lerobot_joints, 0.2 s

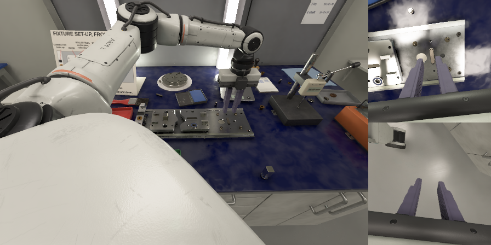R joints 125 59 -109 125 -69 90 -28, 349 -236 179, 0 0 -100, 100 2 0, 35. L joints 103 43 -112 74 103 -80 82, 555 316 77, 0 -1 -100, 81 -59 0, 26. Torso joints 371. Base. Head 52 46. Camera 120 63 481, 43 55 -72, 78 -62 0
{"right_j1.pos": 125.2, "right_j2.pos": 58.9, "right_j3.pos": -108.6, "right_j4.pos": 125.3, "right_j5.pos": -68.7, "right_j6.pos": 89.7, "right_j7.pos": -27.8, "right_grip.pos": 27, "left_j1.pos": 103.0, "left_j2.pos": 43.3, "left_j3.pos": -111.9, "left_j4.pos": 74.2, "left_j5.pos": 103.1, "left_j6.pos": -80.1, "left_j7.pos": 81.9, "left_grip.pos": 20, "t1.pos": 370.9, "forward.pos": 0.0, "left.pos": 0.0, "turn_left.pos": 0.0, "pan.pos": 51.7, "tilt.pos": 45.8}

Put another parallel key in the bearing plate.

{"right_j1.pos": 124.9, "right_j2.pos": 59.0, "right_j3.pos": -108.8, "right_j4.pos": 125.6, "right_j5.pos": -69.2, "right_j6.pos": 89.3, "right_j7.pos": -27.8, "right_grip.pos": 27, "left_j1.pos": 105.4, "left_j2.pos": 47.7, "left_j3.pos": -113.6, "left_j4.pos": 75.8, "left_j5.pos": 103.4, "left_j6.pos": -81.2, "left_j7.pos": 84.5, "left_grip.pos": 20, "t1.pos": 374.0, "forward.pos": 0.0, "left.pos": 0.0, "turn_left.pos": 0.0, "pan.pos": 51.6, "tilt.pos": 45.8}
